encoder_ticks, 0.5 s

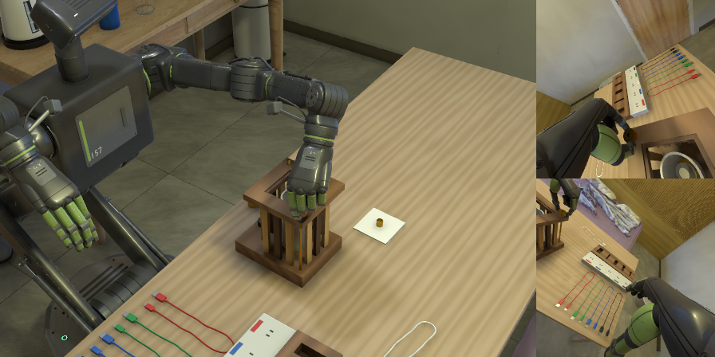R joints 7 116 30 117 -71 78 -142, 369 -327 306, 0 0 -100, 100 0 0, 96, tips 15 -12 123, 21 106 124, 4 106 125, -13 107 122, -28 104 102. L joints 99 4 -66 29 100 -85 -47, 628 24 213, 0 0 -100, -27 96 0, 10, tips 14 -29 124, 15 -64 125, 6 -44 71, -10 -40 64, -21 -39 57. Torso joints 255. Base. Camera 1195 -808 1128, -47 61 -64, 80 59 -3
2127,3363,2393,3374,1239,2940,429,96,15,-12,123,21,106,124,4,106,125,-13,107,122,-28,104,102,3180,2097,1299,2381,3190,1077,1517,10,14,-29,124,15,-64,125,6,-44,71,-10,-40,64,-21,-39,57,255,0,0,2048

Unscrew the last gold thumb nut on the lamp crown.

2128,3362,2392,3373,1239,2941,428,96,15,-12,123,21,106,124,4,106,125,-13,107,122,-28,104,102,3210,2224,1140,2749,3002,1226,2238,0,16,-37,122,16,-55,123,6,-44,66,-10,-40,59,-21,-40,53,255,0,0,2048
